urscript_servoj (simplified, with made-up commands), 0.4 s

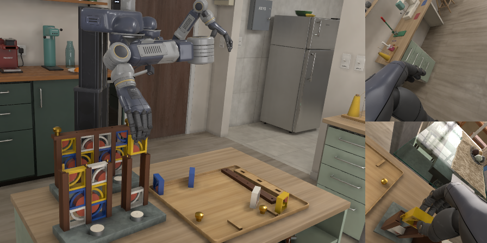R joints 25 96 92 113 -60 -89 -94, 209 -567 258, -2 3 -100, 70 -72 -4, 15, tips 16 34 125, 23 65 125, 4 65 123, -12 79 121, -26 87 109. L joints 70 83 -35 100 75 -110 16, 430 383 444, 0 0 -100, -100 0 0, 96, tips 15 12 123, 21 -106 124, 4 -106 125, -13 -107 122, -28 -104 102. Torso joints 610. Base. Camera 402 -1561 604, -6 96 -28, 99 9 7
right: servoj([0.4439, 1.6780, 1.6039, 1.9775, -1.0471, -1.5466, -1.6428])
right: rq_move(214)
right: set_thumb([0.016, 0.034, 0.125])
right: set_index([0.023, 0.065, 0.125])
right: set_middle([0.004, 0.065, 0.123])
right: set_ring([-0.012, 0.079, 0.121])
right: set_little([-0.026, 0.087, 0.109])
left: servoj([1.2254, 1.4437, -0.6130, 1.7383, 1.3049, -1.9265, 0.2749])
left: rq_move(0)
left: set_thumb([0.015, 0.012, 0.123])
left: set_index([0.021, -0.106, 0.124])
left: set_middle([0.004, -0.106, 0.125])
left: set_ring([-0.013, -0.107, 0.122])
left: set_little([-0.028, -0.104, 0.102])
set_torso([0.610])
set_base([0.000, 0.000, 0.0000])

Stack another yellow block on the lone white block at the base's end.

right: servoj([0.4469, 1.6579, 1.6286, 1.9803, -1.0180, -1.5370, -1.6557])
right: rq_move(254)
right: set_thumb([0.016, 0.048, 0.120])
right: set_index([0.023, 0.058, 0.123])
right: set_middle([0.004, 0.059, 0.121])
right: set_ring([-0.012, 0.078, 0.121])
right: set_little([-0.025, 0.087, 0.109])
set_base([0.000, 0.000, 0.0001])
